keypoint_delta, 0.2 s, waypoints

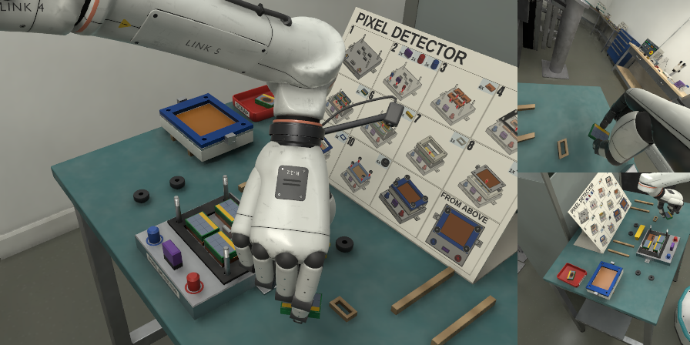R 45 536 470, 0 100 0, -18 0 -98, 13, tips 21 43 176, 22 91 178, 9 64 89, -14 61 80, -31 59 72. Base. Camera 611, -1 59 81, 100 2 0

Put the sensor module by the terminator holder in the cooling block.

R501478501499499486500499513t501508498i501491498m500500500r500500500l501500500 B500500500
